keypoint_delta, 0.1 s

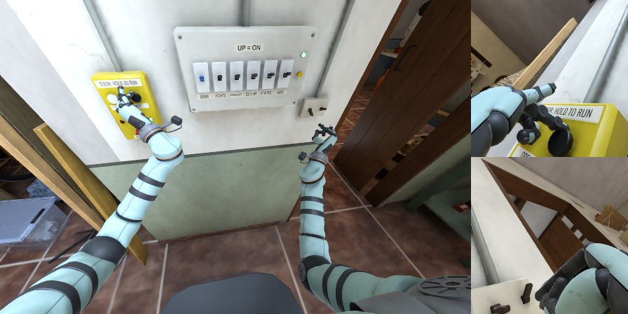R 326 328 515, -12 -26 96, 84 -54 -4, 0, tips 18 37 67, 15 40 104, 5 37 62. L -307 199 463, -30 -22 93, 75 55 37, 0, tips 45 -73 75, 24 -44 106, 5 -37 62. Camera 1500, 0 69 72, 100 -1 0

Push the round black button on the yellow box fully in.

R502501501499501501499501501t501500500i500500500m500500500 L502503504502501500502501500t482534491i489517492m500500501
